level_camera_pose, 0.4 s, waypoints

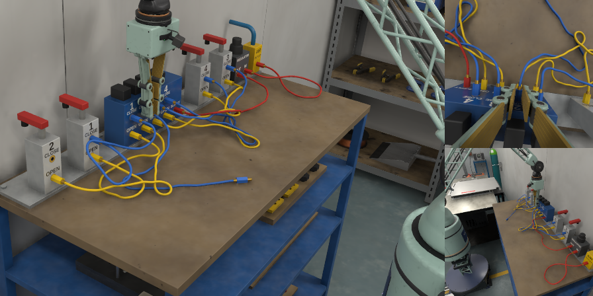R -132 711 1479, 0 100 0, -52 0 -85, 15. Base. Camera 823, 4 48 87, 100 -9 0
R467678620500600500448500415015 B500500500

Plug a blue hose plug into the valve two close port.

R467678620500600500448500415026
